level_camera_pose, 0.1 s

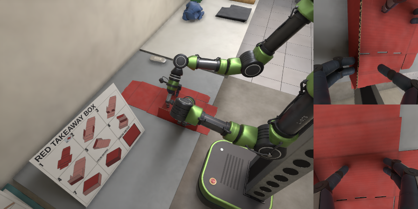R 85 828 738, 0 100 1, 45 -1 89, 80, tips 0 -50 145, 12 48 146, -12 48 146. L 151 797 595, 11 97 23, 44 -26 86, 46, tips 0 33 129, 12 -30 130, -12 -30 130. Base. Camera 847, 0 76 65, 100 0 0
R521707434500600501545499589080t500500500i500500500m500500500 L538699399511597523544474586046t500500500i500500500m500500500 B500500500

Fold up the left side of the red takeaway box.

R522710434500600501546499589082t500496500i500503500m500493500 L544703389512597523544474586046i500499501m500499501
